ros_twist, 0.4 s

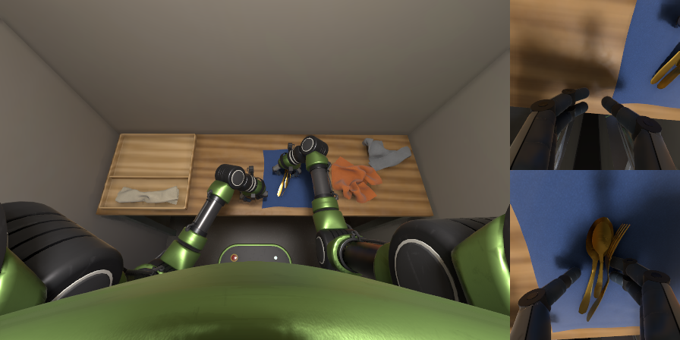R 477 -137 22, 0 0 -100, 0 -100 0, 40, tips 0 -29 146, 12 28 147, -12 28 147. L 355 7 57, 0 0 -100, 1 -100 0, 18, tips 0 18 146, 12 -17 147, -12 -17 146. Base. Head 0 66. Camera 92 0 918, 41 0 -91, 0 -100 0

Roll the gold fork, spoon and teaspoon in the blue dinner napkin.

right_twist: {linear: {x: 0.005, y: 0.026, z: 0.001}, angular: {x: 0.00, y: 0.01, z: 0.32}}
right_gripper: {position: 0.040}
right_thumb: {thumb_x: 0.000, thumb_y: 0.000, thumb_z: 0.000}
right_index: {index_x: 0.000, index_y: 0.000, index_z: 0.000}
right_middle: {middle_x: 0.000, middle_y: 0.000, middle_z: 0.000}
left_twist: {linear: {x: 0.000, y: 0.000, z: 0.000}, angular: {x: 0.00, y: 0.00, z: 0.00}}
left_gripper: {position: 0.018}
left_thumb: {thumb_x: 0.000, thumb_y: 0.000, thumb_z: 0.000}
left_index: {index_x: 0.000, index_y: 0.000, index_z: 0.000}
left_middle: {middle_x: 0.000, middle_y: 0.000, middle_z: 0.000}
cmd_vel: {linear: {x: 0.000, y: 0.000}, angular: {z: 0.000}}
head: {pan: 0.00, tilt: 0.00}
